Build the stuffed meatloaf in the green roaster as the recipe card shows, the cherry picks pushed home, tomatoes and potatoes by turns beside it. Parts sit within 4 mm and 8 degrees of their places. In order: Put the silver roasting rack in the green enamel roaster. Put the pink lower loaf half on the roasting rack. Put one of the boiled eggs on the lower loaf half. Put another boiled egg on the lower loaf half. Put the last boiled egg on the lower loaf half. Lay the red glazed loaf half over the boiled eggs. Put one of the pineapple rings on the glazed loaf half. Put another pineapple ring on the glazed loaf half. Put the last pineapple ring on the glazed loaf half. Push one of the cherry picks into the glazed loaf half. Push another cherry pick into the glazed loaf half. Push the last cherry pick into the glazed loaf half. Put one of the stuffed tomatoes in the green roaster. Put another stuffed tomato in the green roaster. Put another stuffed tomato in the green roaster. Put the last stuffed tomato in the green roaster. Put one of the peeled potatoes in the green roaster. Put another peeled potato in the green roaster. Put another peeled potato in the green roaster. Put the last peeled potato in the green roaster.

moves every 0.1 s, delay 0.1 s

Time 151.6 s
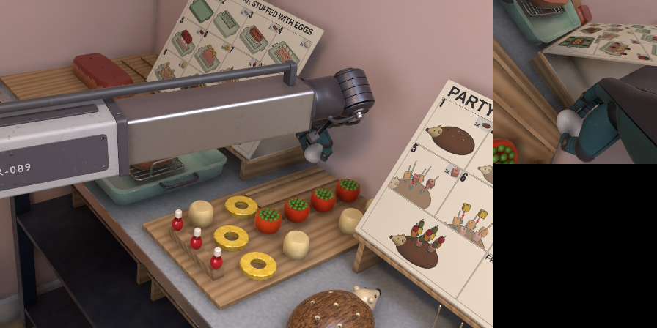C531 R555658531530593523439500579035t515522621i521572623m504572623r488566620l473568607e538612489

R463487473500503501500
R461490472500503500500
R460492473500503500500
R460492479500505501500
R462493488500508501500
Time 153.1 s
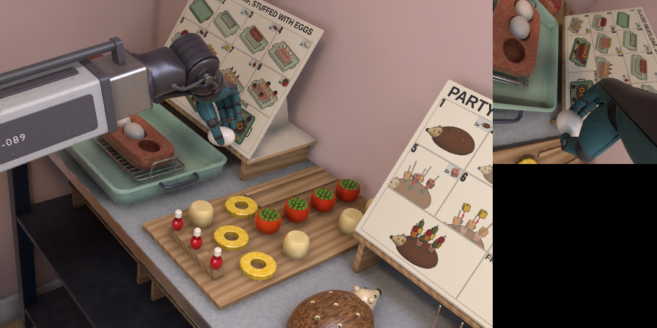C531 R504648521537593500501500600035t515523621i521572623m504572623r488566620l473568607e471604477

R477499513500518500500
R478499514500518500500
R478499514500518500500
R478500515500518500500
R478501514500518500500
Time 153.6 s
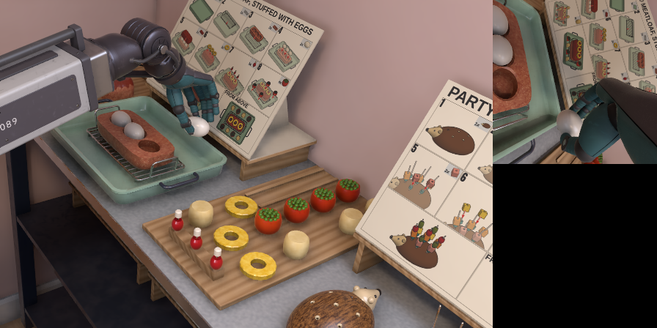C531 R491647528535593487534500594035t515523621i521572623m504572623r488566620l473568607e453604487

R477502513500518500500
R478503512500518500500
R479503512500517500500
R482502511500516500500
R484503509500515500500
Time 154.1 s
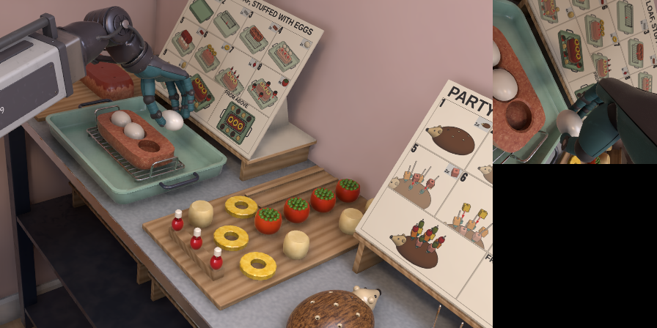C531 R479648533530593477560500580034t515523621i521572623m504572623r488566620l473568607e438605499

R487504507500513501500
R490506506500512501500
R492508505500510500500
R492511505500507500500
R493514504
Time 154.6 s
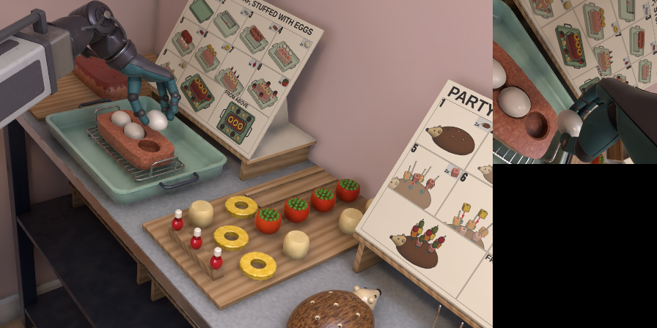C531 R471652537524593471578500562034t515523621i521572623m504572623r488566620l473568607e430607508

R496517502
R498516501
R499514500
R500511500
R501507500t501510498i499491498m501496499
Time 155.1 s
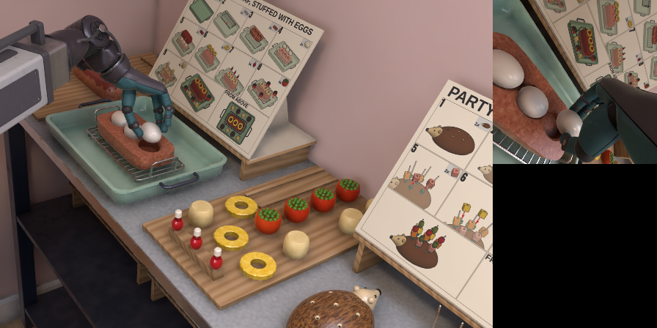C531 R469660538523593470579500561034t515523621i521572623m504572623r488566620l473568607e428613510

R501504500500501500500
R501502500
hold
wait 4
R502500499
hold
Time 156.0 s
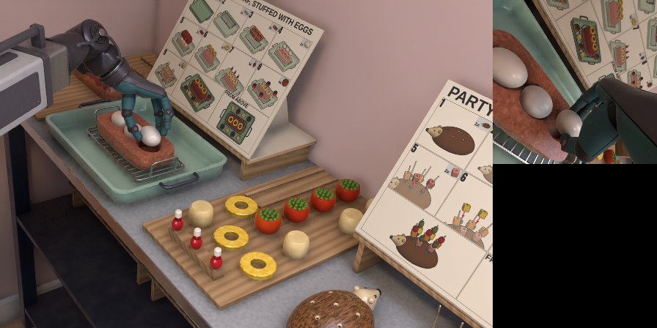C531 R469661538523593470580500560034t515522621i521571623m504571623r488566620l473568607e428615510

hold
hold
R500502500497500498500
R499504500495499496500
R499505501495499496500
R500505500496500497500
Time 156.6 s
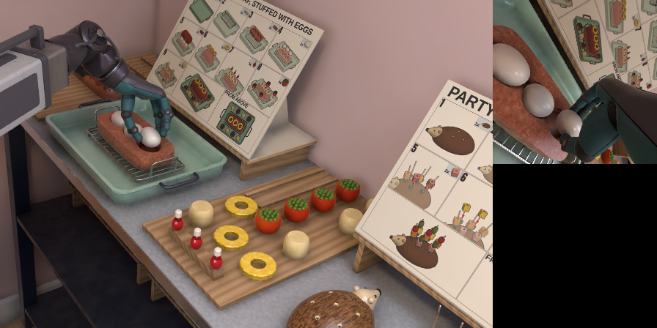C531 R469662538526591467580499561034t515522621i521571623m504571623r488566620l473568607e427616512

R500505500
R501505500499500500500
R502504500
R502503500
hold
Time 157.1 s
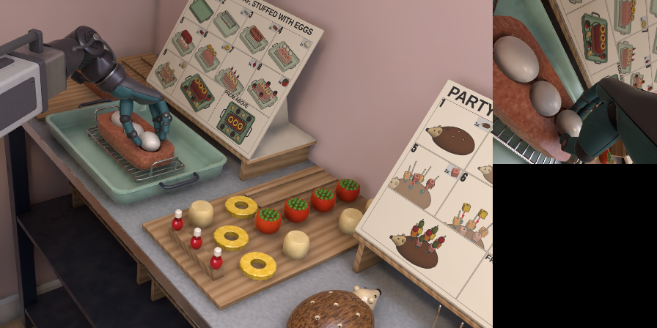C531 R468665538529589463579499561034t515522621i521571623m504571623r488566620l473568607e425619513

hold
Rt501508499i500494500m500498499
Rt500506499i500495499
Rt500505500i501496500m500499500
Rt500504500
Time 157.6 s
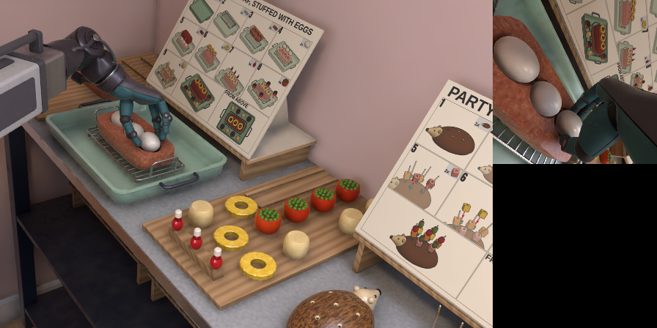C531 R468665538529589464579499561035t515521622i520571623m504571622r488566620l473568607e425619513

Ri500497500
Rt501504499
hold
Rt501503499m500500499
Ri501498500m500500499
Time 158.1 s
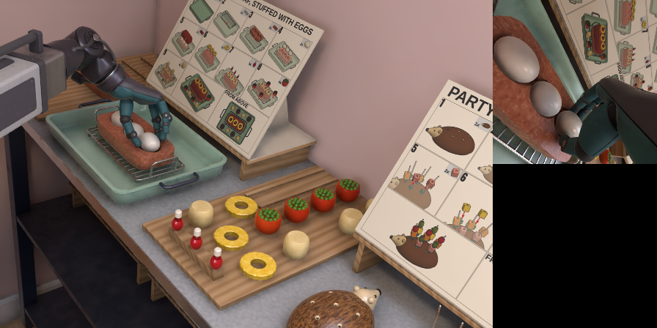C531 R468665538529589464579499561036t515520622i520571623m504571623r488566620l473568607e425619513

Rt500501500i500499500m500500501
Rt499500500i500501500m500500501
Rt500499500m500501500r500501500l500501500
Ri500502500r500502500l500502500
Rt500499500m500502500r500502500
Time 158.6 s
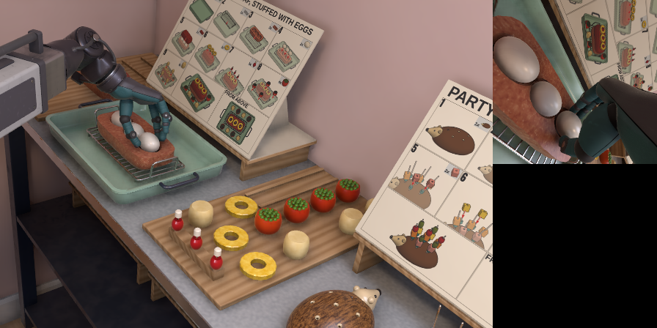C531 R468665538529589464579499561037t515519622i520571623m504571623r488566620l473568607e425619513

Rt500497500i500505500m500504500r500504500l500504500
Rt500495500i500511500m500507501r500508500l500506500
Ri501513499m500506500r500511500l500511499
Rt500499500i501511499m500504500r500510500l500508499
Ri502506499l499506499
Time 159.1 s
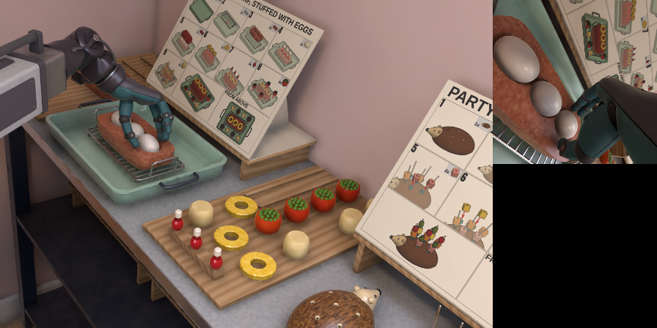C531 R469665538529589464579499561050t515514622i520580623m504578623r488575620l473576607e425619513

Ri501502500
Ri501499500
Ri501498501
Ri501497501
Ri501496501
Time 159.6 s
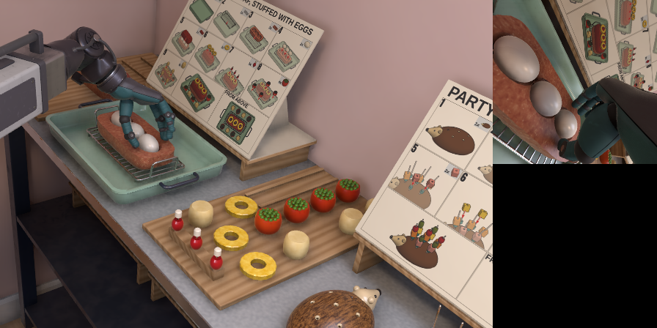C531 R469665538529589463580499561053t515515622i521585623m504580623r488581620l472582606e426619513

R501500499503499503500i500496500
R501499498507499506500i500495500
R502499498509499507500i500495500
R503499498511498508500
R503499498511498508500i499500500
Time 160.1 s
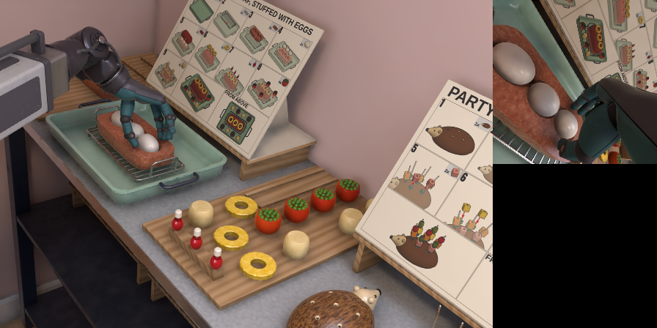C531 R468665538522594473579500562050t515515622i521579623m504580623r488581620l472582606e428618509

R502499497510499507500i500501500
R501500498508499506500i500501500
R502500498507499506500
R502500499506500505500
R502500498505500504500
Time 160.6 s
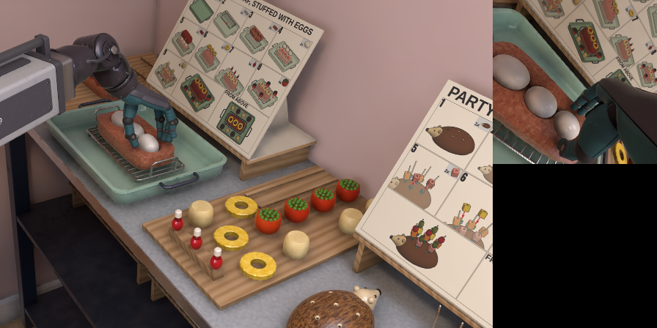C531 R468665538510599488577500564050t515515622i521580623m504580623r488581620l472582606e433616501

R502500499504500503500
R502500499503500502500
R501500499
hold
hold
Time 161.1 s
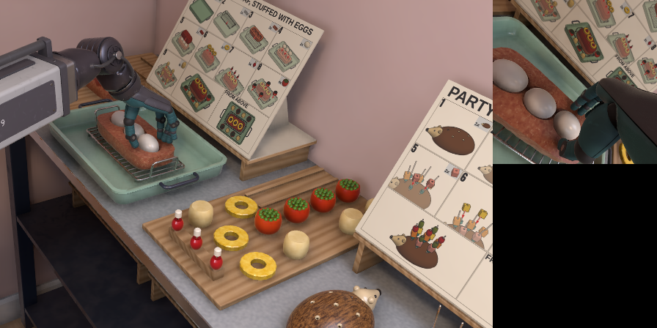C531 R468665538506600493577500564050t515515622i521580623m504580623r488581620l472582606e435616499

Rt500502500m500498500r500498500l500502500
Rt500505500i500497500m500495500r500495499l500499500
Rt500508500i500493500m500492500r500491499l500495501
Rt500509500i500491500m500495500r500495500l500491502
Ri500495500m500495500r500495500l500492501
Rt500503500i500496500m500496500r500496500l500494501
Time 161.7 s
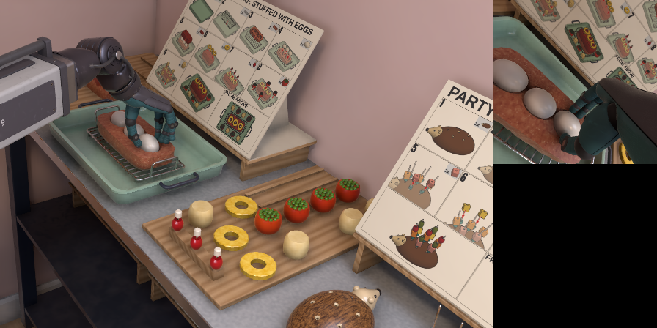C531 R468665538506600493577500564035t515523623i521573623m504573623r488573619l472576608e435616499

Rt501502499i500495500m500499500r500494500l500494500
Rt501504498i500494499r500495500
Rt501505498
Rt501508498i500493499m500497499r500496500l500496500
hold
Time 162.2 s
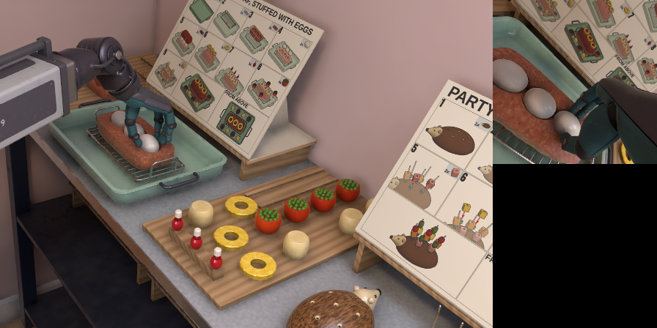C531 R468665538506600493577500564033t515523622i521571623m504571623r488566619l472568608e435616499

hold
Ri499493499
hold
R501500500499500499500
R501500500497500498500
R500500501497500498500
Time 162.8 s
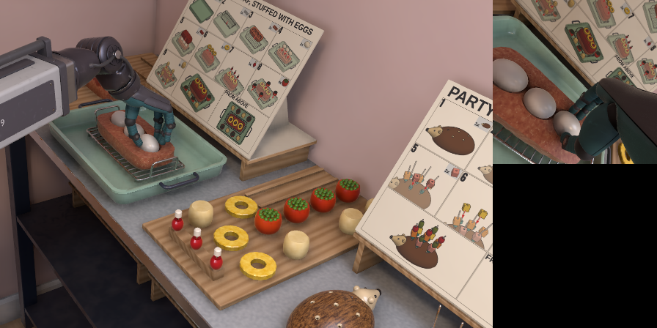C531 R468665538507599492577500564031t515524622i521571623m504569622r488563619l472565608e434616499

R500500501497501498500
R501500500496501497500
R501500500496501497500
R501500500496500498500
R501500501497500498500
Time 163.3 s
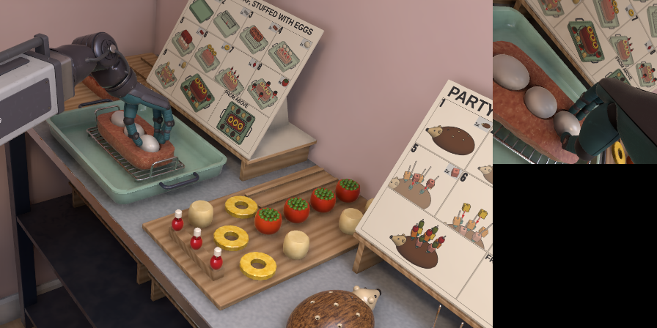C531 R468665538512598486578500563031t515524622i521570623m504569622r488563619l472565608e432616502

R501501501497501497500
R501501500497501497500
hold
R501501499499500500500
hold
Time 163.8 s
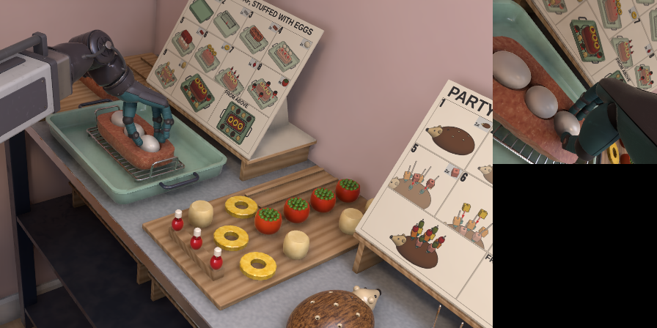C531 R468665538516597481578499562030t515524622i521570623m504569622r488563619l472565608e431617505

hold
Rt501504499i500495499
Rt500501500i500498500
Rt500499500i500501500m500501500
Rr500501500l500501500
Rt500499500i500501500m500502500r500502500l500502500
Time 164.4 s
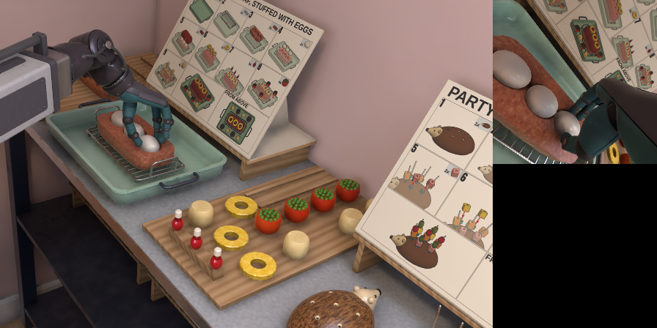C531 R468665538516597481578500562032t515523622i521571623m504569622r488563619l472565608e430617505

Rt500499500i500501500r500502500l500502500
Rt500497500i500503500m500503500r500504500l500504500
Rt500493500i500509500m500507501r500509500l501506500
Rt500492500i500511499m500508500r500511500l501510499
Rt501495500i500510499m500506500r500511500l500511499
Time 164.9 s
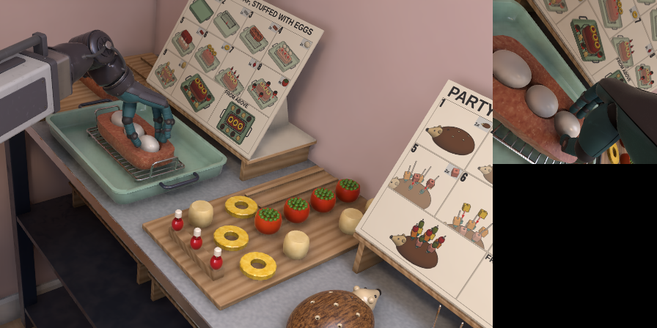C531 R468665538516597481578500562040t514520622i521575623m504573622r488569619l473570608e430617505

Ri500503500m500503500r500507500l499509499
Ri500498500m500502500
hold
hold
R502494500501500501500t500496500i500504500m500505500r500505500l500504499
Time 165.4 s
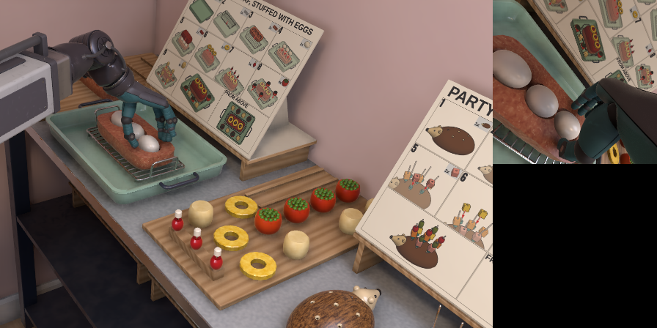C531 R468665538516597481578500562051t515515622i521582623m504580623r488580619l472582606e430617505

R502487500502500502500t500492500i500507500m500508500r500509500l500507498
R501479500504500503500t500490500i500510499m500510500r500511500l500508497
R500474502505500504500t500489500i500510499m500511500r500511500l500508497
R496473513506500504500t500489500i500510498m500511500r500510500l500508497
R490476526506501504500t500489500i500510498m500511500r500509500l500508496
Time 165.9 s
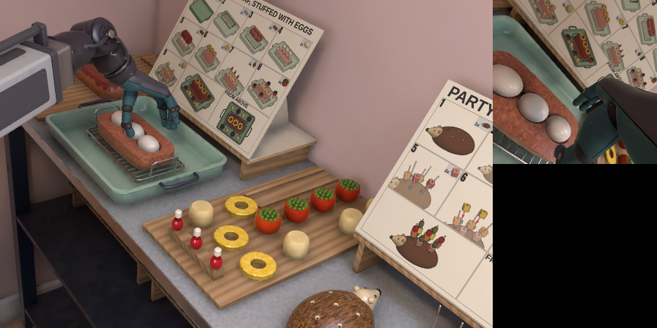C531 R468657539512598485578500562073t515504622i521591622m504591623r488592620l472591604e432610503

R485485536504501504500t500489500i500510497m500510500r500511499l499509496
R483494541503500503500t500489498i500510496m500510498r500511498l499509494
R483499544503500502500t499489496i500511495m500511496r500511496l500507496
R482499545503500502500t498490495i500512493m500510494r500507496l500508494
R480498545504500502500m500506496r500506496l500506495
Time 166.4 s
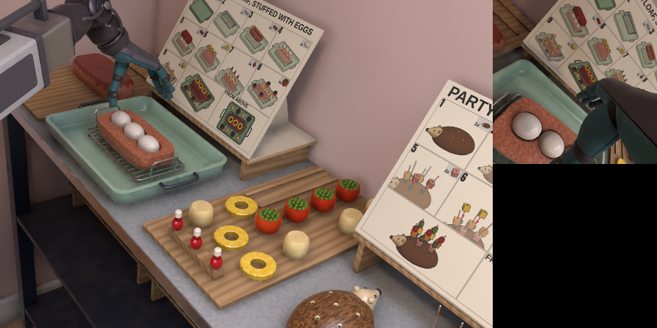C531 R459650558506600492579500561093t515486620i521608617m504609621r488610617l472605596e428604518

R479497545504500502500i500502497
R480498544503500502500t501499499i500499500
R481500544503499502500i500498501
R482501544503499502500
R482501544503500502500
